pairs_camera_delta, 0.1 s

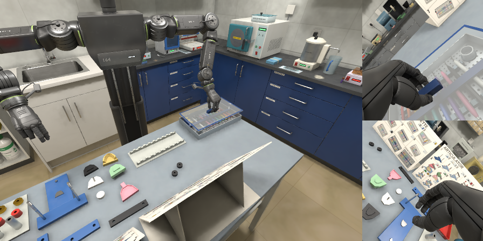R -474 55 605, 1 80 60, 75 40 -53, 13, tips 13 26 105, 20 52 106, 5 52 105, -8 34 55, -18 33 50. L 177 -63 1026, 0 80 60, -55 -50 67, 11, tips 13 -28 105, 21 -51 105, 5 -52 105, -9 -35 47, -18 -35 43. Base. Camera 647, 0 -80 -60

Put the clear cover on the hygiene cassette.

R: position x=+0 y=+0 z=+0 thumb thumb_x=+0 thumb_y=+0 thumb_z=+0 index index_x=+0 index_y=+0 index_z=+0 middle middle_x=+0 middle_y=+1 middle_z=+0 ring ring_x=+0 ring_y=+0 ring_z=+0 little little_x=+0 little_y=+0 little_z=+0 | L: position x=+0 y=+2 z=+1 rotation rx=+0.0 ry=-0.2 rz=-0.1 grip=-11 thumb thumb_x=+3 thumb_y=-22 thumb_z=-9 index index_x=-3 index_y=+12 index_z=-5 middle middle_x=-1 middle_y=+10 middle_z=-5 ring ring_x=+0 ring_y=+0 ring_z=+0 little little_x=+0 little_y=+0 little_z=+0 | base forward=+0 left=+0 turn_left=+0.0
